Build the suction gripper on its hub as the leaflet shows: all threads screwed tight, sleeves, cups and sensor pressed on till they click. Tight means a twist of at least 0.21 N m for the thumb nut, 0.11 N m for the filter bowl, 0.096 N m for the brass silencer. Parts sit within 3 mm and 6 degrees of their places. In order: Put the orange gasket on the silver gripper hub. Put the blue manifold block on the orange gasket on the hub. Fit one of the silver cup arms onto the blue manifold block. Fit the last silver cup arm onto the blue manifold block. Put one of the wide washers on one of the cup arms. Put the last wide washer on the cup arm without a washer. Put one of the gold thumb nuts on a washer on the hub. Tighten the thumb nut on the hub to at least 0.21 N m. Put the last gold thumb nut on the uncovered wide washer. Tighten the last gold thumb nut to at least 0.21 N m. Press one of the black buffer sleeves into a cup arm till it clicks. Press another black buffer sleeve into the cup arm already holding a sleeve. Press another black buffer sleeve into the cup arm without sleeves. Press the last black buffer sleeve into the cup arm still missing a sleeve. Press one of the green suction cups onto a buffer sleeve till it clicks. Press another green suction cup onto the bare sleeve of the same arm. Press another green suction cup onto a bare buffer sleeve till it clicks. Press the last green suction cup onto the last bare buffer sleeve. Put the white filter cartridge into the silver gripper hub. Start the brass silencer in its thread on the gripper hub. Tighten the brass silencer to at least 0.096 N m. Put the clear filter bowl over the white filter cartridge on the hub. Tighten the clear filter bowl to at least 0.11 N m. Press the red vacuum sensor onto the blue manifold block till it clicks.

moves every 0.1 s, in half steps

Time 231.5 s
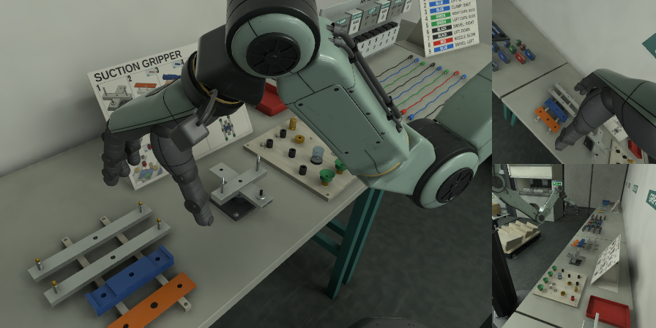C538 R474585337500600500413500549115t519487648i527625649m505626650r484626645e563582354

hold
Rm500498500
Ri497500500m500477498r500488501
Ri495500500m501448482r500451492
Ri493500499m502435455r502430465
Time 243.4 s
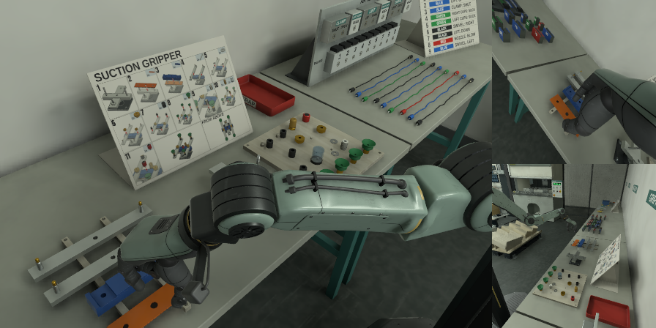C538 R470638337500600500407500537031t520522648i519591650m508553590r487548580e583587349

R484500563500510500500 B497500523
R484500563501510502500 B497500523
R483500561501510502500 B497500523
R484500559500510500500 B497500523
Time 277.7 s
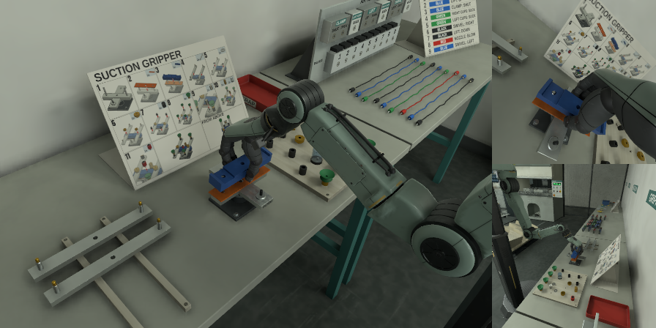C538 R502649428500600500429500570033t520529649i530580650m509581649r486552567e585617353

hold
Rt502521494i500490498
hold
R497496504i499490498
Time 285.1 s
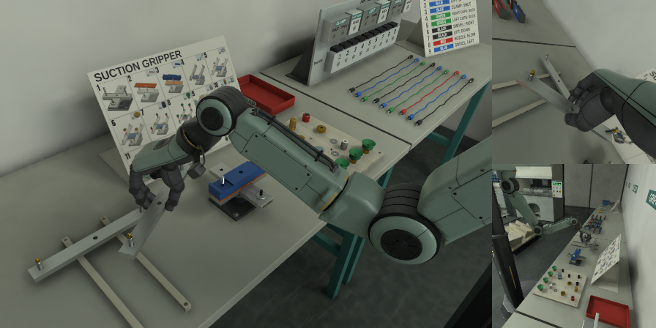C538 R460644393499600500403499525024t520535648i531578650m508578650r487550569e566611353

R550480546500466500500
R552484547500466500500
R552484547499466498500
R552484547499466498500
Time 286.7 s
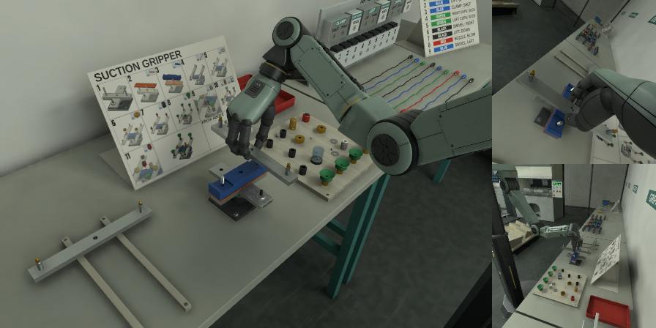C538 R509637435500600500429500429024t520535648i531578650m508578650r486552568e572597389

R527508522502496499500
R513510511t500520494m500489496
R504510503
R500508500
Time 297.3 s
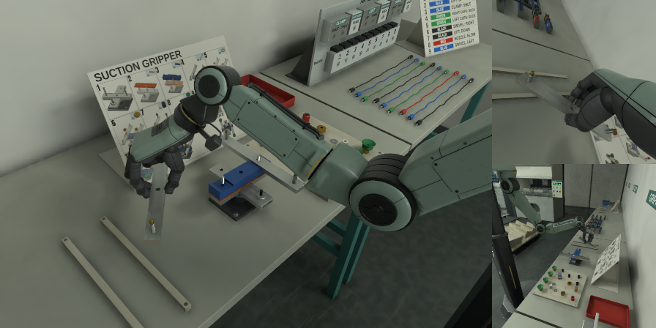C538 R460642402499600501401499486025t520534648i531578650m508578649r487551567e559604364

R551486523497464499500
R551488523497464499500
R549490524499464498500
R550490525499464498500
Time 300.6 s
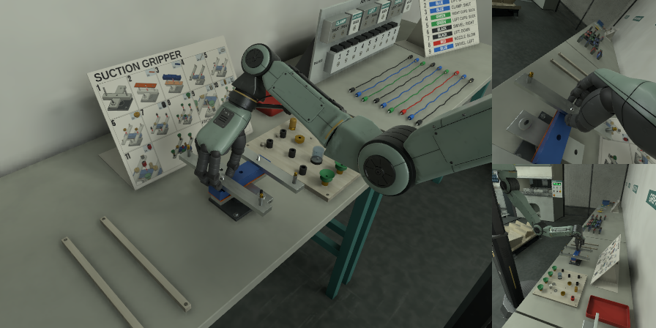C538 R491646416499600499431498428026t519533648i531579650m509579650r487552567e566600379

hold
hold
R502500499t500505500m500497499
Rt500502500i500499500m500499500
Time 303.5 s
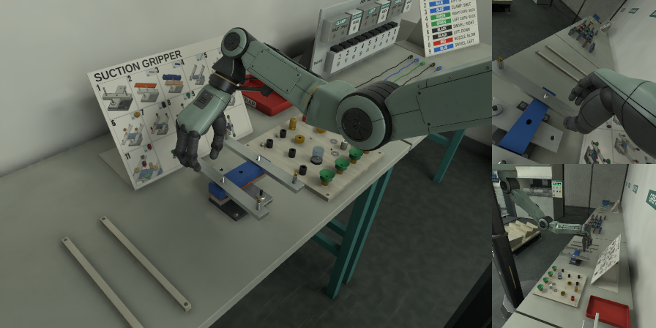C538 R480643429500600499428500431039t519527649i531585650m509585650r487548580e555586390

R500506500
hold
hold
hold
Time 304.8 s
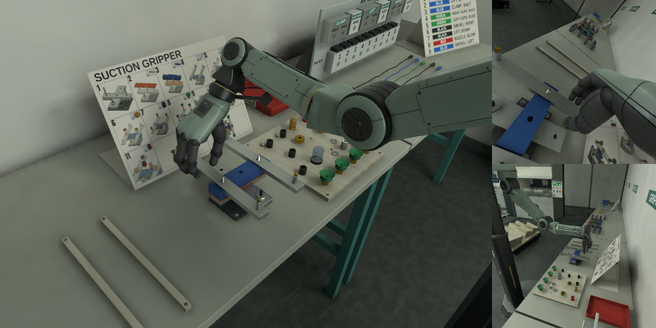C538 R480649429500600500427500431039t519527649i531585650m509585650r487548580e555586390

hold
R500500500t500503500i500499500m499498500
Rt500506500i500495500m499494500
Rt500510500i500492500m500491500
Rt500505500i500490500m500494500
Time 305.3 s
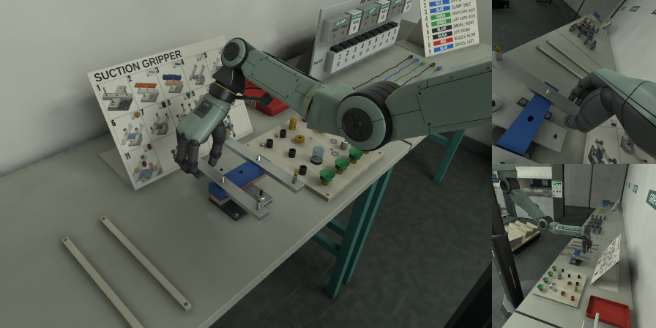C538 R480649429500600500427500431029t519532649i531581650m508580650r487548580e555586390

Rt500505500i500495500m500500499
Rt501504499i499499500m500497499
Rt501510497i499498499m500495498r500500497
Rt502515495i498494497m500492497r500500496
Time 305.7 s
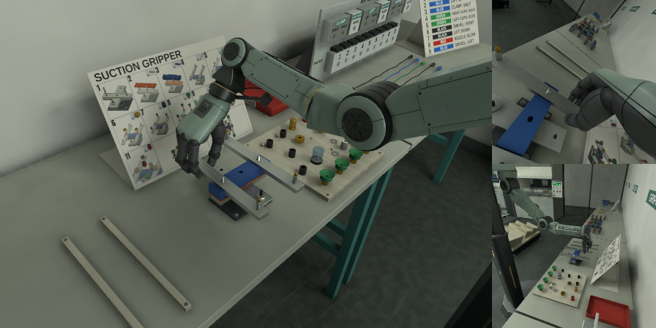C538 R480649429500600500427500431026t519534649i531580650m508579650r487549578e555586390

Rt501515496m499492497
Rt501515496i499492498m499491497r500500496
hold
Rr500500497
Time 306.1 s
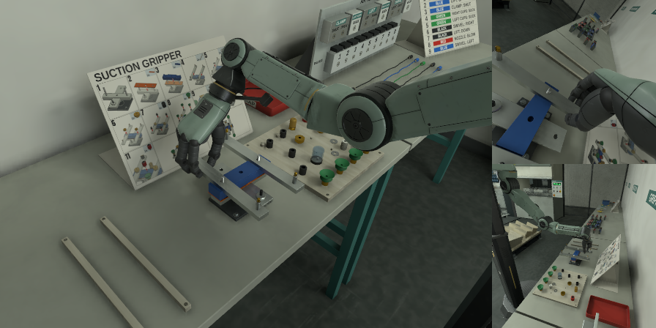C538 R480649429500600500427500431025t519535648i531579650m508579650r487549574e555586390

Rr500501497
hold
R499498498r500501497
R496498497500498500500
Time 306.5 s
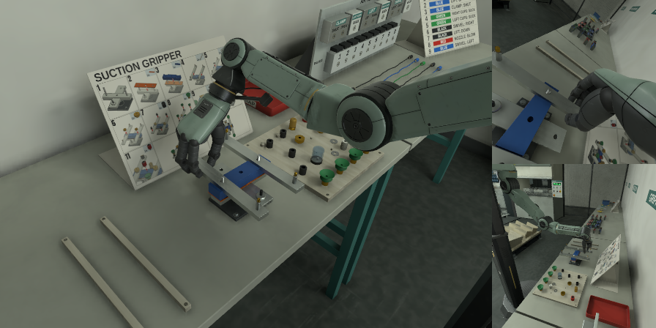C538 R480649429500600500428500431025t519535648i531579650m508579650r487550570e555586390

R496500497500496500500r500501497
R496500497
hold
Rr500501499
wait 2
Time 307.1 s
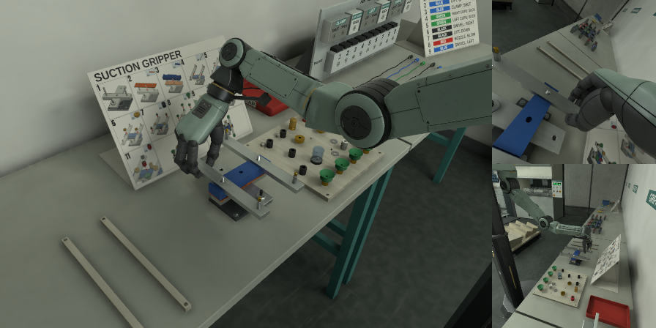C538 R479649429500600500429500430025t519534648i531578650m508579650r487551567e555585390

hold
R499498498500498500500
hold
R499500498
hold
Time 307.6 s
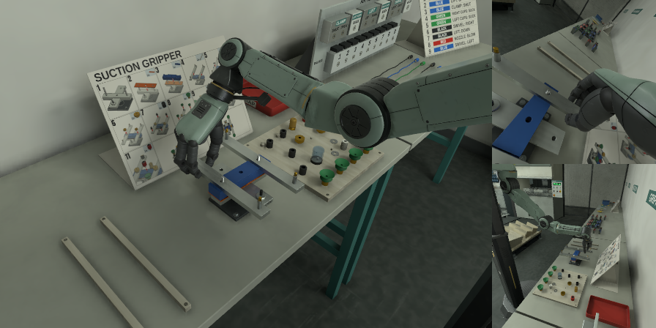C538 R479649429500600500429500429025t519534648i531578650m508579650r487551567e554584390

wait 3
Rt501508498i500497499m500496499
Rt501500500i500499500m500499500
Rt500499500i500501500m500501500
hold
Rt500500499i500501500m500501500
Rt500499500i500502500m500502500
Rt500495500i500505500m500505500r500500501
Rt500492500i500507500m500507500r500498506
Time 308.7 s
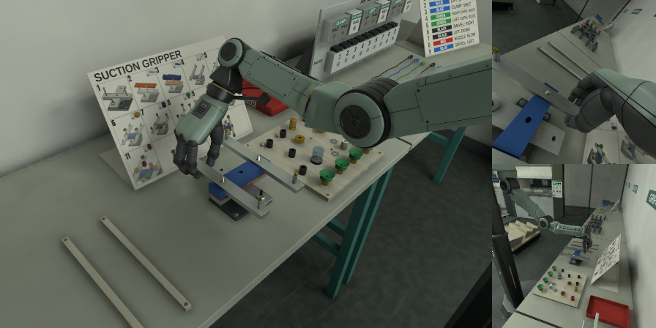C538 R479649428500600500429500429032t519531649i531582650m508582650r487551568e554585390

Rt501494500i500505500m500505500r500499506
Rt501498500r500499506
Rr500499506
Rr500499505
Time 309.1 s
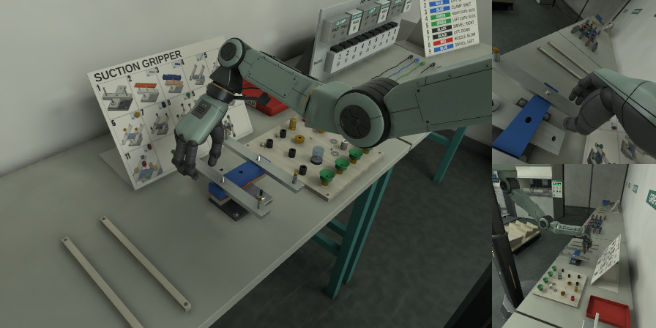C538 R479649428500600500429500429042t519526649i531586650m508587650r487550575e554585390

R500494500r500499504
R500486500
R500476500
R502470499r500500501
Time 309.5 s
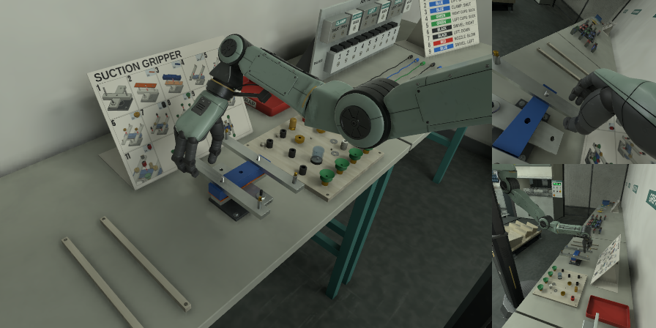C538 R479646429500600500429500429042t519526649i531586650m508587650r487549579e554585390

R502474499
R500488500
hold
hold
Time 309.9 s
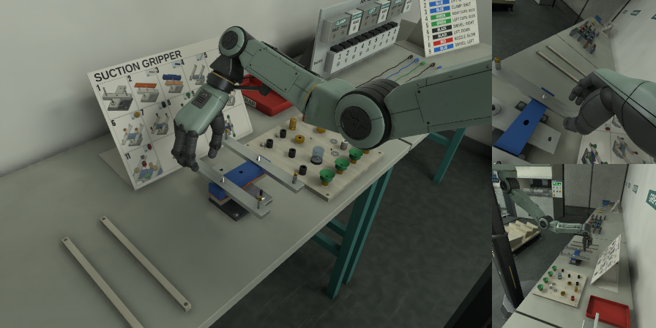C538 R479642428500600500429500429042t519526649i531586650m508587650r487549580e555585390

Rt500499501i500502501m500499499
Rt500491502i498512503m499489493
Rt500477502i495524502m499471473
Rt500468499i493529499m499470456
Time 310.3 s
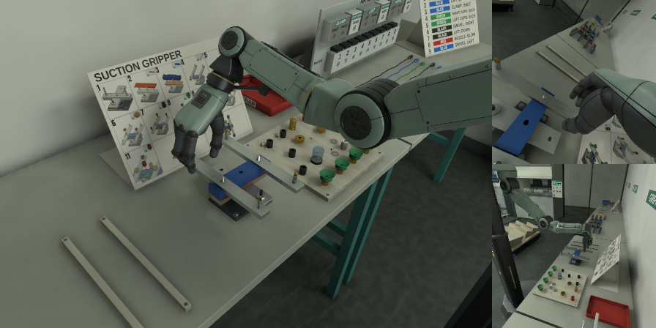C538 R479642428500600500429500429050t519516651i529599653m509573640r487549580e555585390

Rt500471497i494525496m498479454
Ri495517496
Rt500492498i494508497m502497488
Ri496502499m501500493
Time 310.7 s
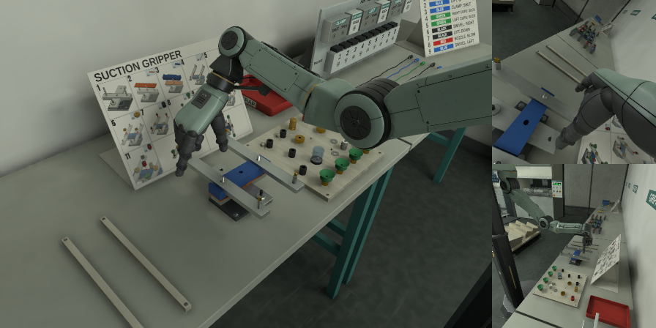C538 R479642429500600500429500429081t519488648i522624649m507552595r487549580e555585390

hold
hold
R505486502t500507501i500491501
R515476508t500511501i500488501
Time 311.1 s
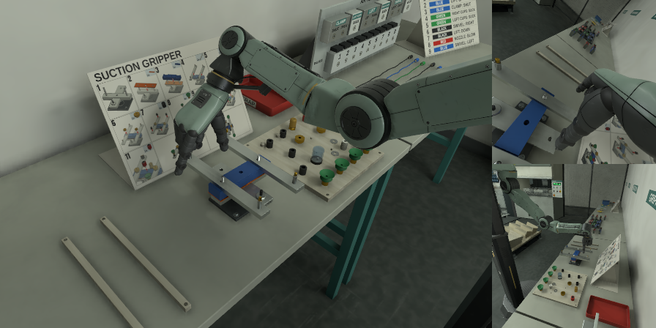C538 R479641429500600500429500429080t519488648i520622649m508552590r487549580e555585390

R537476519500504500500t500513501i500487501
R558482528498508501500t500512500i500489500
R569486536498512501500t500511500i500489500
R576490541500516500500t500510499i500489495
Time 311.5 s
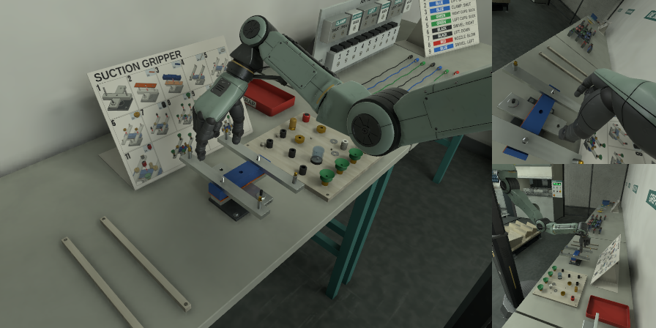C538 R491637434499600500425499433055t519505649i520606650m508552590r487549580e562590391

R579494542499518498500t500510495i500489490
R581498541497518499500t501511487i501490485
R579502542500520500500t502511482i502491485
R579504542500520500500t502508485i502491491
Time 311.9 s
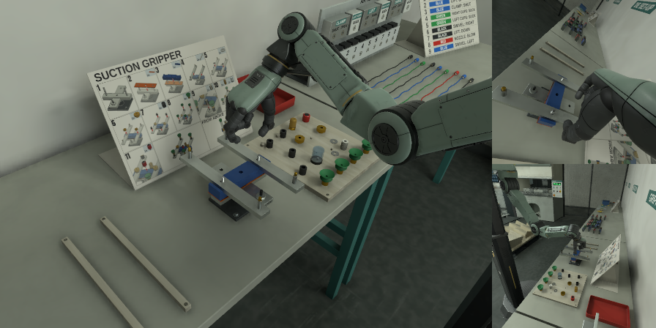C538 R508636444498600500416499445033t521519637i521591634m508552590r487549580e573595392

R578504540499518498500t501507492i501495496
R578506540499518498500t501505497
R578510540500520500500t500503499i500497500
R579512542500520500500t500501500
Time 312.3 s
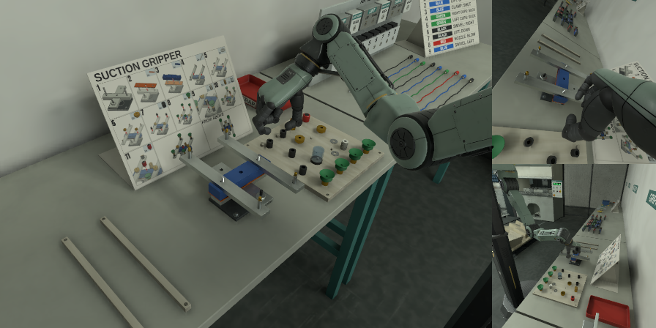C538 R526638453498600499409498458023t522526629i522585630m508552590r487549580e583598392

R579512542500520500500t500501500
R578516540500520500500
R575520539500520500500t501503499i501497499m500500498r500500499
R575524539500520500500t500501500i500499500m500500499r500499500
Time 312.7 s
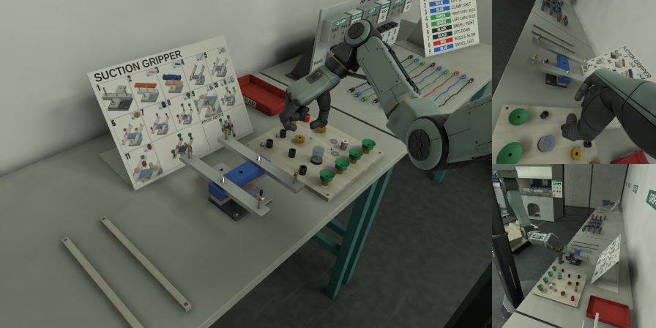C538 R541641461497600499404497471021t522527629i523583631m508552590r487549580e592600393

R575528539500520500500t500501500i500499500r500499500
R573530538500518500500t500501500i500501500m500500501r500500501
R570538537502518499500t500501500i500501500
R566546535502520499500
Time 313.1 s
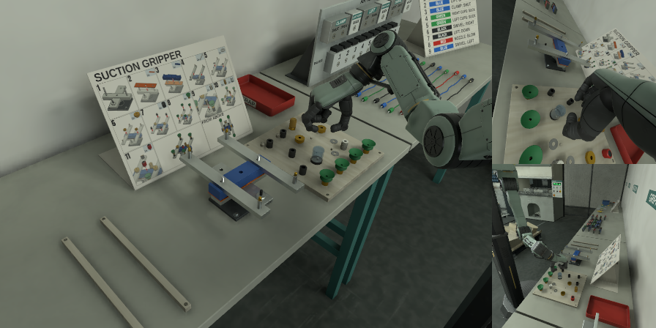C538 R559649471497600499401497487019t522529628i523582630m508552589r487548580e600600395

R559554530500518500500
R550560525502514499500
R534560518502508499500r500500499
R518554508502504499500
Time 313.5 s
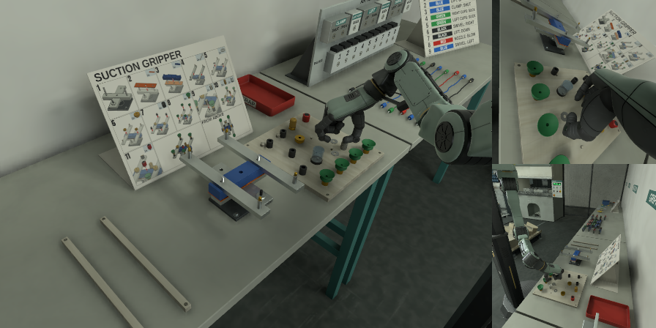C538 R570661476496600499400496498019t522530629i523583630m508552590r487548580e605598397

R509538504
R503524501
R500512500
R500506500
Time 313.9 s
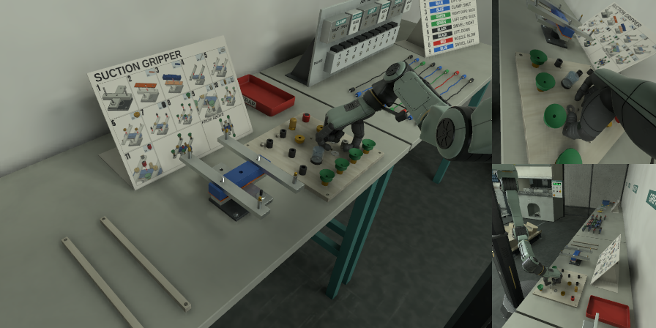C538 R571668477497600500400497499019t522530629i523583630m508552590r487548579e606598398

hold
hold
hold
R497512499
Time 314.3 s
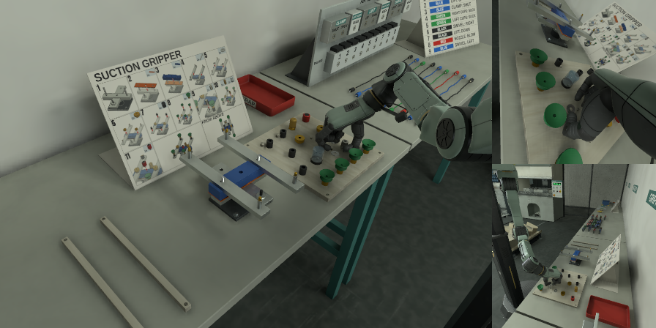C538 R571668477497600500400497499019t522530629i523583630m508552590r487548579e606598398

R496524502501500502500t500501500i500498500
R498518501t500505500i501495500
R500506500t500508500i501492500
Rt500511500i501490500
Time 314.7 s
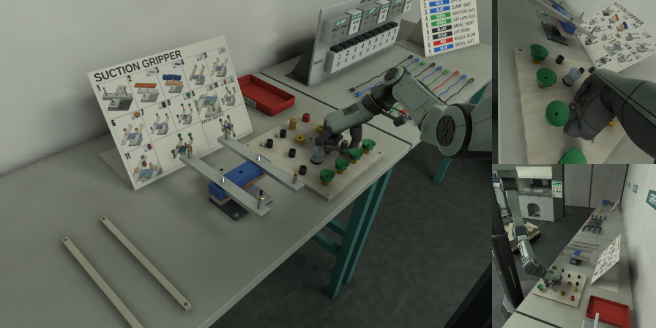C538 R571671477496600500400496499010t522535628i524577630m508552590r487548579e606597399

Ri500495500
Rt500506500i500495500
Rt500495499i500498499
Rt500497498i501496498m500500497r500500497
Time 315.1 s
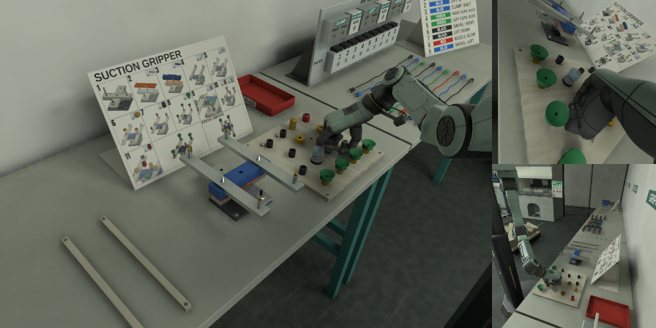C538 R571671477496600500400496499007t522537628i524574630m508552589r487548579e606597399

Rm500500496r500500496
Rt500501500i500496499
Rm500500496r500500497
Ri500497500m500500496r500500497
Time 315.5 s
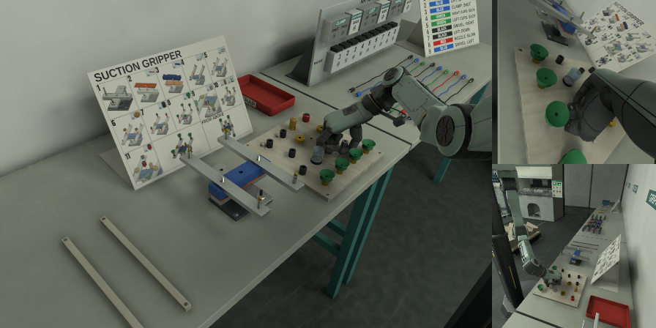C538 R571671477496600500400496499007t522536628i524572630m508552584r487548575e606597399

Rt500502500i500496499r500500497
R500502500m500500496r500501497
R500496500i501496499r500501497
R499488498
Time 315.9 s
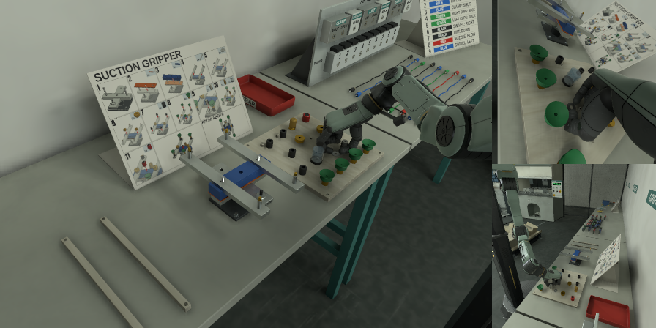C538 R571671477496600500400496499006t522537629i524572630m508553580r487549571e606597399

R499478498m500501498r500501498
R495466496500502500500
R484450488500506500500
R472440477500510500500
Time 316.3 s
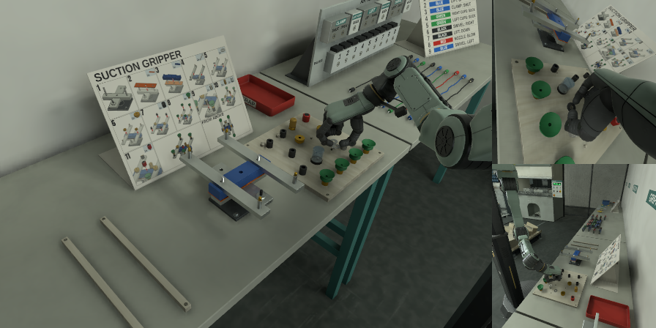C538 R568661475496600501400496502007t522536629i524571631m508553578r487550569e605600395

R456442465500514500500
R445448457500520500500
R435454451500522500500
R428460446500524500500
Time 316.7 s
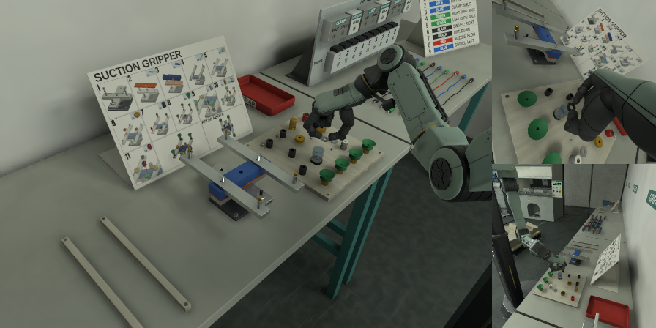C538 R556650466497600502401496517007t522536629i524571631m508554578r487550569e601608382

R424466443501524502500
R421472440501524502500
R420476439501524502500
R420480439501524502500
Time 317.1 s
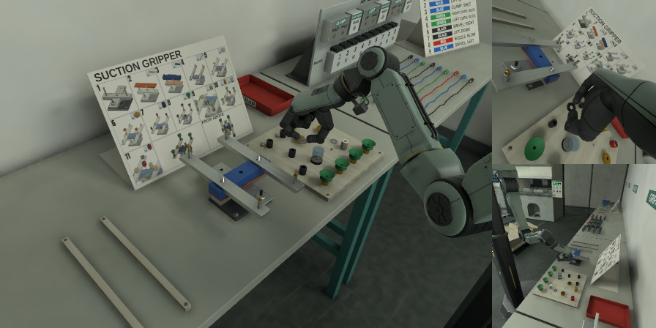C538 R538644453497600504406496535007t522536629i524571631m508554578r487550569e596615369

R420484439501524502500
R420486439500524500500
R417488438500524500500
R417492438501524502500
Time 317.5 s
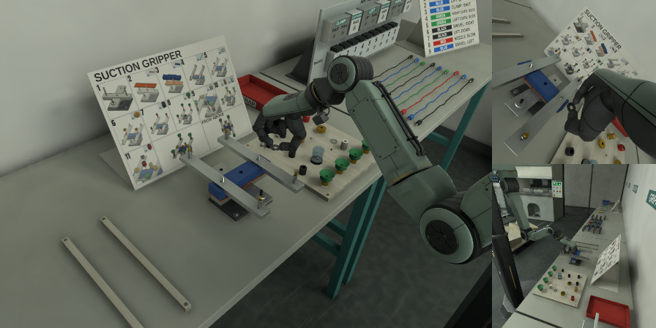C538 R520641439498600505415496552007t522536629i524571631m508554578r487550569e592617358

R419496437501524502500
R419496437501524502500
R421500440501520502500
R428504446500516500500
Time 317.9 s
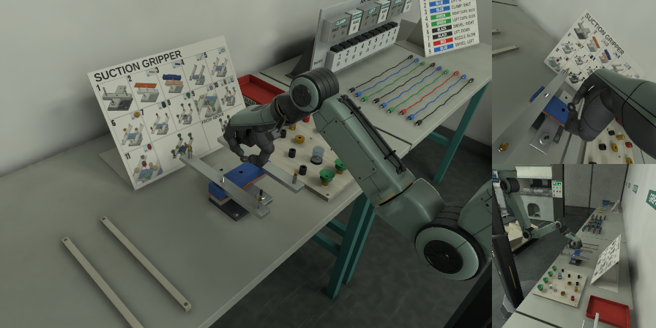C538 R503641426499600506425495566007t522536629i524571631m508554578r487550569e587618352

R437508454500512500500
R451510463501508502500
R466512475
R481512485
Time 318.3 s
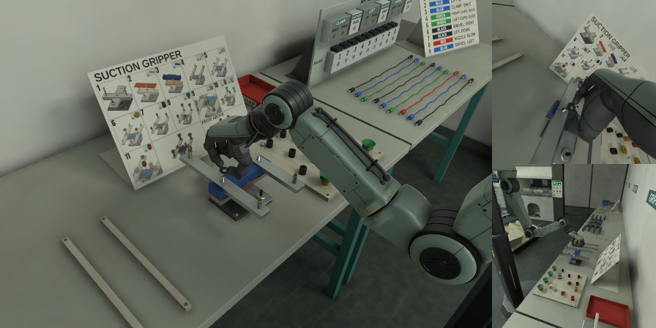C538 R493643419499600506428495570007t522536629i524571631m508554578r487550569e583618349

R493512495
R499512498
R500508500
R500504500
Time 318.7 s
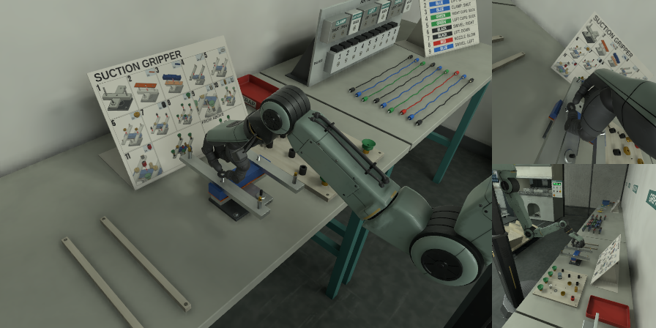C538 R492645418498600506428495569007t522536629i524571631m508554578r487550569e584618349

hold
hold
R500500500
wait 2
R502502499497500499500
R502504499495500498500
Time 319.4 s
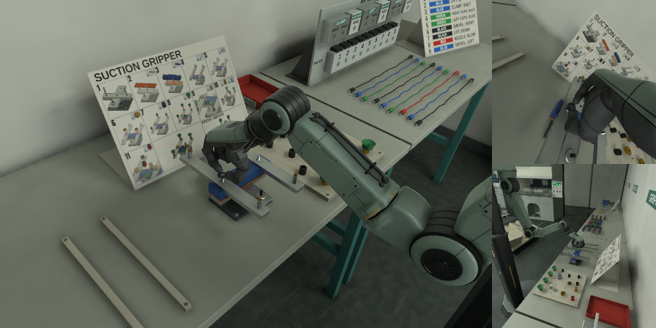C538 R493646418499600505428496569007t522536629i524571631m508554578r487550569e584618349

hold
R500504500497500499500
R500506500
R500506500
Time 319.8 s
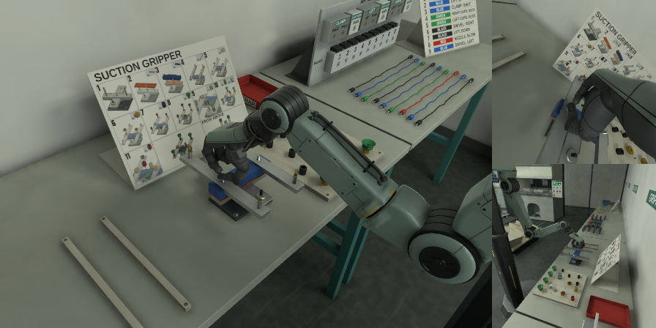C538 R492647418499600503428497570007t522536629i524571631m508554578r487550569e583618350

R500508500
R500510500
R500512500
R500512500
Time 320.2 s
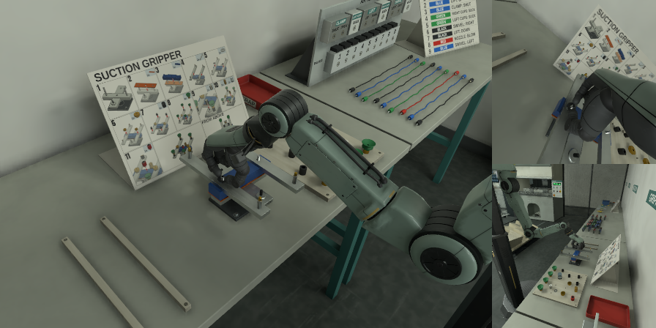C538 R492649418499600503428497570007t522536629i524571631m508554578r487550569e583618349

R500508500
hold
hold
Ri500497499
Rt500501500i500499500
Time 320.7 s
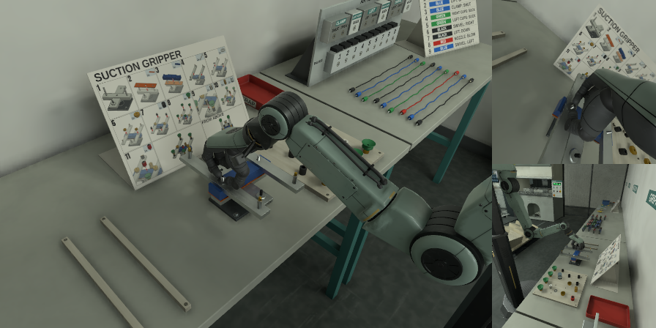C538 R492650418499600503428497570007t522537629i524571631m508554578r487550569e584618349

Rt500499500i500501500
hold
Rt500498500i500502500
Rt500497500i499506500m500499504r500499504
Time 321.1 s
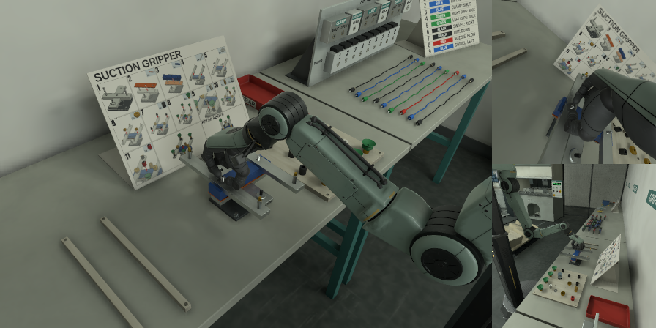C538 R492650418499600503428497570009t522535629i524573631m508553578r487550569e584618349

Rt500494500i499509500m500500507r500499506
Rt500496500m500500507r500499507
Rt500499500m500500507r500499506
hold
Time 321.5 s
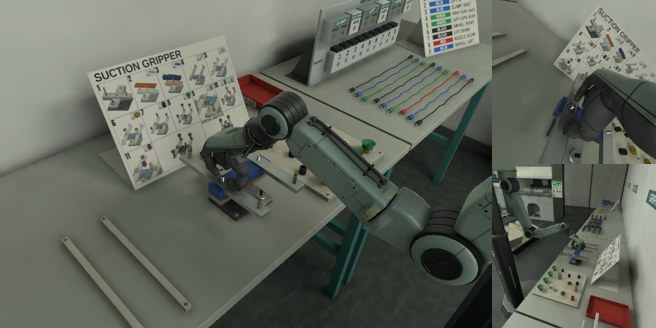C538 R492650418499600503428497570017t522531629i523581631m508553587r487548578e584618349

R503498501r500500503
R507484505m500500501
R516472514t500499500i499501500m500500501r500500501
R538470537500498500500t500498500
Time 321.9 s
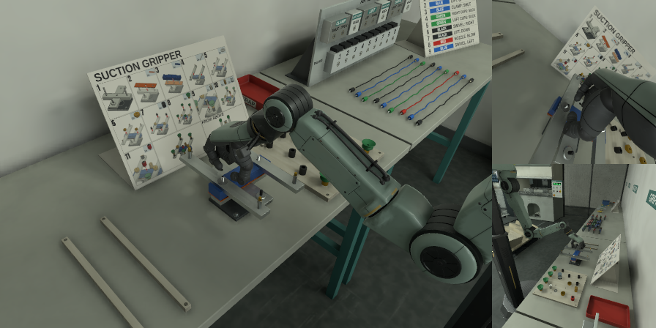C538 R495646421499600503428497569017t522531629i523582631m508553589r487549580e584618350

R560478557500496500500
R573486568500492500500t500499500
R578492569500490500500
R579496571500490500500
